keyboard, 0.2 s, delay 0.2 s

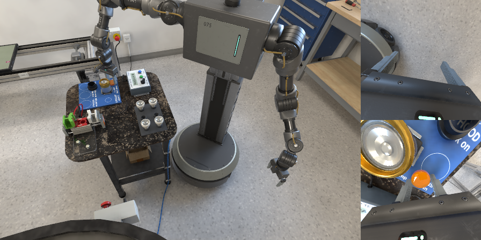R -433 949 1116, 0 100 0, -88 0 47, 47. L 588 1212 579, 0 100 0, 20 0 -98, 110. Base. Camera 1730, 2 77 64, 100 -2 0

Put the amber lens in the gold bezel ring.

R> a1 r37 s7 x5
